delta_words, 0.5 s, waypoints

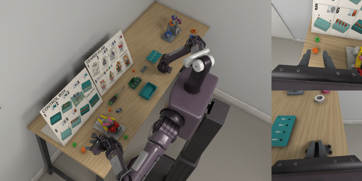R 458 1655 1510, 28 70 65, 92 0 -40, 11. L -72 1555 754, -60 74 30, 44 0 90, 37. Base. Camera 1674, 10 79 60, 99 -13 0

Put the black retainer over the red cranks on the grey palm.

R left 4 up 114 near 11 ccw 18 close 11 L right 0 B500500500
